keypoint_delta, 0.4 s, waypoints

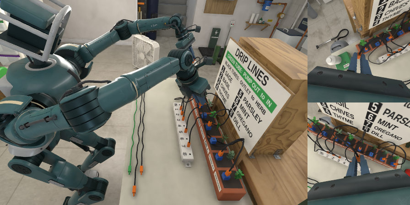R 201 393 502, 53 84 14, 56 -23 -79, 11. L 233 386 860, 52 84 -16, -57 21 -79, 11. Base. Camera 1435, 4 64 77, 100 -6 0

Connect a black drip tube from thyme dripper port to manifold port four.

R460578536548463510529472522 L507529431546464490528472477 B500500500
